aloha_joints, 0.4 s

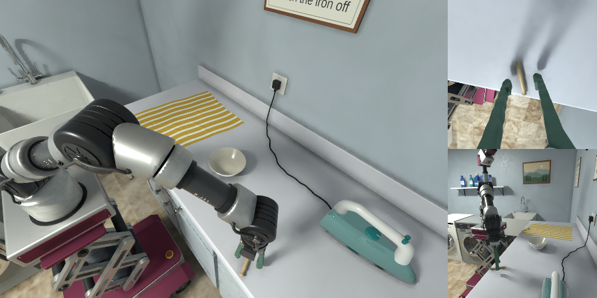R joints 55 54 2 71 0 55 -79, 423 -521 36, 1 1 -100, 43 -90 0, 51. Torso joints 250. Camera 237 -630 707, 44 54 -71, 78 -63 0
[0.964, 0.936, 0.039, 1.241, -0.005, 0.955, -1.383, 0.53, 0.250]

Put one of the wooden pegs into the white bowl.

[0.964, 0.949, 0.039, 1.250, -0.006, 0.931, -1.382, 0.53, 0.250]
